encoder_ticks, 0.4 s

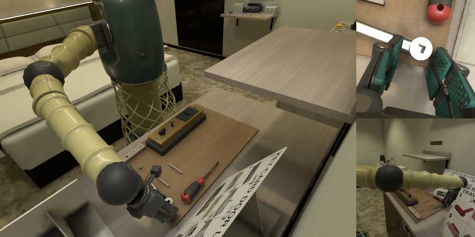R joints 92 27 71 49 -54 -77 -93, 977 -216 47, -11 36 -93, 95 31 1, 44. Torso joints 606. Base. Camera 1304 -264 620, -74 29 -61, 42 90 -9
3092,2355,2856,2604,1435,1167,986,44,606,0,0,2048

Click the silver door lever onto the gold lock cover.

3091,2354,2857,2602,1436,1168,986,15,606,0,0,2048
